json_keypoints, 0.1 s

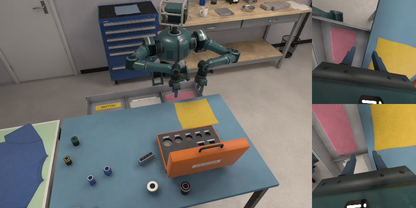R 426 -109 862, -1 0 -100, 100 -4 -1, 50. L 430 82 862, -1 0 -100, 100 -4 -1, 49. Base. Camera 1533 -485 1857, -71 15 -69, 23 97 -3
{"right": {"points": [426.9, -108.9, 982.2, 391.2, -107.5, 862.4, 460.7, -110.1, 861.9]}, "left": {"points": [431.4, 82.3, 981.7, 465.0, 81.1, 861.4, 395.7, 83.6, 862.0]}, "base": [0.0, 0.0, 0.000]}

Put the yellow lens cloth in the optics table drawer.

{"right": {"points": [464.8, -108.1, 989.2, 430.3, -106.5, 869.1, 499.7, -109.7, 869.2]}, "left": {"points": [473.2, 82.7, 988.7, 508.0, 81.3, 868.8, 438.7, 84.4, 868.7]}, "base": [0.0, -0.1, 0.000]}
